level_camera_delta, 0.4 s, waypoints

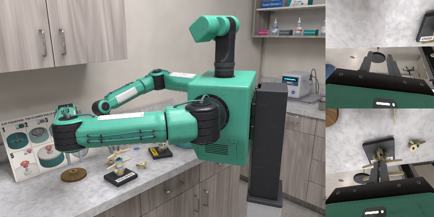R -248 549 1194, 22 95 -22, 71 0 70, 4. L -377 524 1046, 20 89 -41, 90 0 43, 38. Base. Camera 679, -1 28 96, 100 3 0

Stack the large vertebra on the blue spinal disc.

R500510500500500500496 L500501500500500499500 B500500500
